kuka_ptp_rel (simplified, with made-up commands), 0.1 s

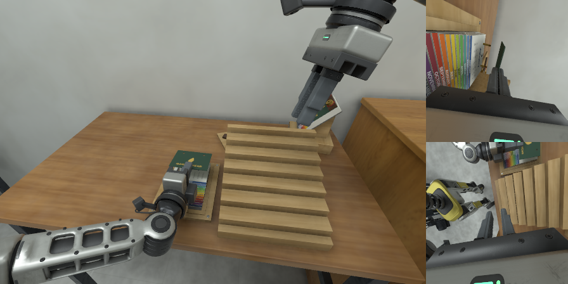R joints 131 73 -100 114 -53 99 -16, 331 -265 323, -1 30 -95, 90 -42 -14, 18. L joints 64 13 -104 94 149 58 -164, 517 -106 91, 86 -50 -12, 10 -6 99, 1. Torso joints 488. Base. Head -21 37. Camera 121 -31 476, 75 -28 -60, -35 -94 0

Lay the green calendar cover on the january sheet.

R: PTP_REL {A1 0.05, A2 0.04, A3 0.08, A4 0.08, A5 -0.03, A6 0.11, A7 -0.12}
L: PTP_REL {A1 -0.38, A2 -0.30, A3 -0.01, A4 -0.78, A5 -0.15, A6 -0.07, A7 0.30}
L: GRIP(0.4)
